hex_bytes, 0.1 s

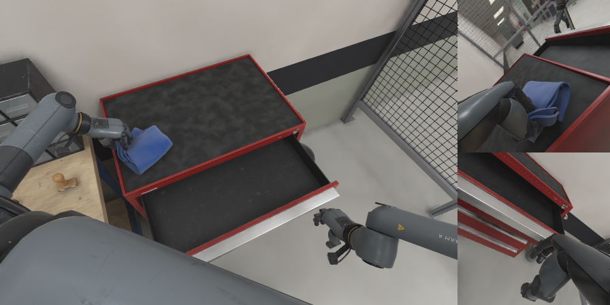R 298 762 188, 4 100 -8, -19 9 98, 51, tips 17 13 123, 27 81 125, 6 81 125, -16 82 121. L -347 659 443, 5 99 9, -95 7 -30, 4, tips 16 -29 124, 24 -48 124, 6 -49 125, -13 -48 121. Camera 1663, 0 84 54, 100 0 0

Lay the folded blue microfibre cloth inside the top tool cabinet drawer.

800800800800800800775800800800800800800800800800800800800800800800800800800FFF800800800800800800800800800800800800
